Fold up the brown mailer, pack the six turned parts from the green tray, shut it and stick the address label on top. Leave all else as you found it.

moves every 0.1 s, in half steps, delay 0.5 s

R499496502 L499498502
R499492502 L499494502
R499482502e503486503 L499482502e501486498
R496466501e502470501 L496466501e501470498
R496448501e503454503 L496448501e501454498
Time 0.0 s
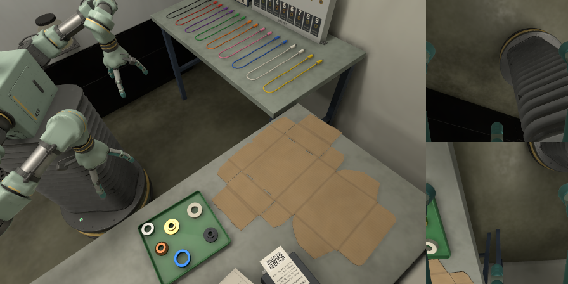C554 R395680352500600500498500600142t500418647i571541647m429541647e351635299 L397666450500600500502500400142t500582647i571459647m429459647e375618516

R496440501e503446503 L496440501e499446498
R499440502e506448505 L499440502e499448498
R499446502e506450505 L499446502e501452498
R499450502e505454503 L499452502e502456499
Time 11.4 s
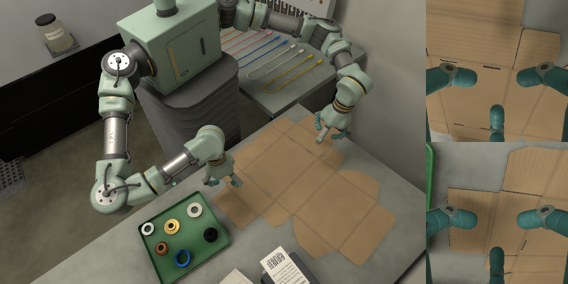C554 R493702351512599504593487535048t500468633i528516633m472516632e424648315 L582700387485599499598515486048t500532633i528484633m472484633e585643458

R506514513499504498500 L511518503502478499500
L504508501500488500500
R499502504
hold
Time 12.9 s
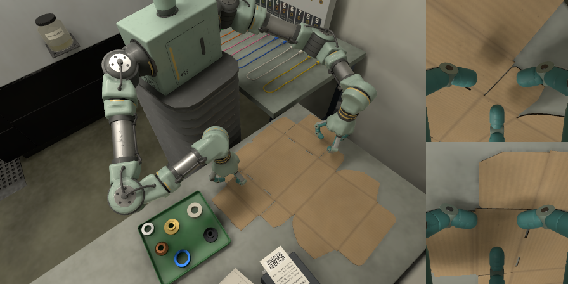C554 R496712358515599504595485528048t500468633i528516633m472516632e428656319 L589712388484599496595516527048t500532633i528484633m472484633e583651460

R498508501 L498508501
R498520501 L498520501499500498500
R498534501502502499500 L498534501
R501536502 L499536498
R501532502 L499530498
R502520501 L498520501
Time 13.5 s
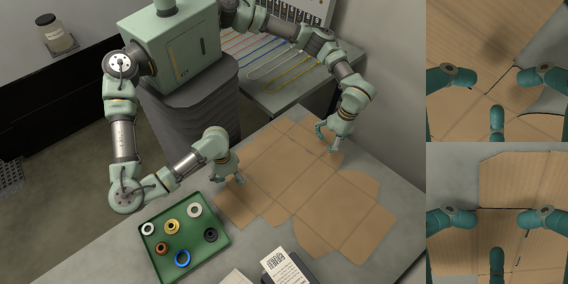C554 R496711358515599504595485528048t500468633i528516633m472516632e428656319 L589711388484599496595516527048t500532633i528484633m472484633e583650460

R504508501 L497508503
R509500503 L500502506500498500500
R523498506499498498500 L508498512
R534498509499496498500e539496503 L516498520500496500500
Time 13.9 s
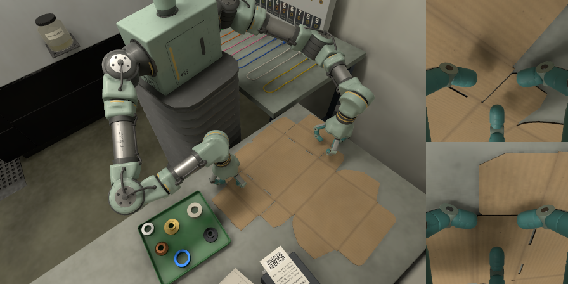C554 R496718358515599505595484527048t500468633i528516633m472516632e427660321 L589718388485599496595516527048t500532633i528484633m472484633e582654459

R536498510 L521498523
R530496508 L522496518500496500500
R514486506500498500500 L518490511
R502474499 L512480505
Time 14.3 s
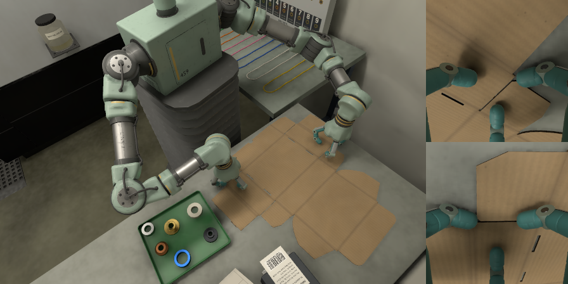C554 R498720358515599505595484527048t500468633i528516633m472516632e428661321 L589720388485599496595516527048t500532633i528484633m472484633e581655460

R507462483500492500500t500502499 L510464499499496498500
R524460461500486500500t500501499 L509454495499490498500
R553468434498476501500t500500499 L514462490499480498500
R571482418498470501500t500499500 L514478485500472500500
